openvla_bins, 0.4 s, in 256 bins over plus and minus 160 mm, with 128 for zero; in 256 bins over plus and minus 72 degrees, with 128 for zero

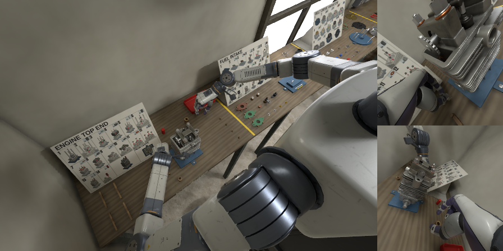R 66 -73 999, -19 65 74, -92 15 -36, 16, tips 23 25 125, 21 67 126, 7 44 74, -10 40 66, -21 39 60. L -114 159 947, 0 54 84, 22 82 -53, 0, tips 15 -35 124, 17 -55 125, 6 -44 66, -10 -41 58, -21 -39 53. Base. Camera 950, 0 -54 -84

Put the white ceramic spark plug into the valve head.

128 128 128 128 128 128 41 128 128 128 128 128 128 128 128 128 128 128 128 128 128 128 128 125 124 128 128 128 0 128 128 128 128 128 128 128 127 126 128 128 127 128 127 127 128 128 128
